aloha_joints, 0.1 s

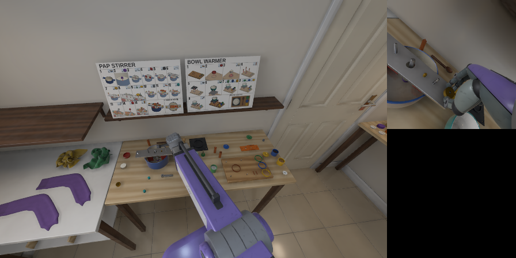R joints 0 79 33 -12 -45 22, 663 -10 109, -2 1 -100, 96 -27 -2, 20, tips 14 30 121, 24 65 123, 6 65 122, -8 29 66, -17 31 57. Torso joints 708. Base. Camera 31 135 892, 66 -31 -69, -43 -90 0
[-0.003, 1.382, 0.033, -0.218, -0.782, 0.382, 0.21, 0.014, 0.030, 0.121, 0.024, 0.065, 0.123, 0.006, 0.065, 0.122, -0.008, 0.029, 0.066, -0.017, 0.031, 0.057, 0.708, 0.000, 0.000, 0.000]

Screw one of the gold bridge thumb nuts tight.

[-0.096, 1.388, 0.051, -0.541, -0.988, 1.014, 0.05, 0.017, 0.042, 0.117, 0.023, 0.058, 0.121, 0.006, 0.059, 0.120, -0.008, 0.029, 0.064, -0.017, 0.031, 0.057, 0.708, 0.000, 0.000, 0.000]
